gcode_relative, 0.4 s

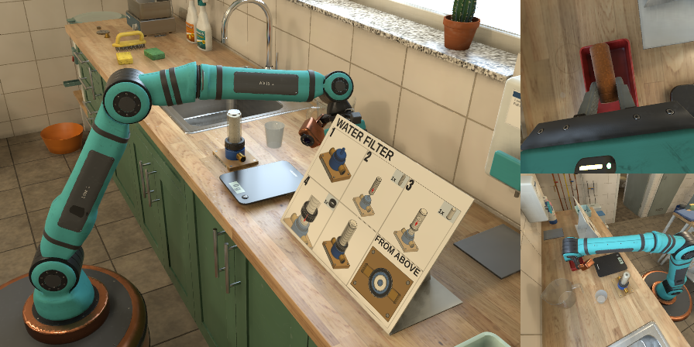R 816 -438 54, 0 -48 -88, -100 0 0, 30. Base. Camera -83 -1381 771, 46 73 -50, 85 -53 0

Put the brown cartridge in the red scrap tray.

G91 G1 X-1.5 Y1.5 Z-18.0 A0.0 B0.0 C0.0 S1.0
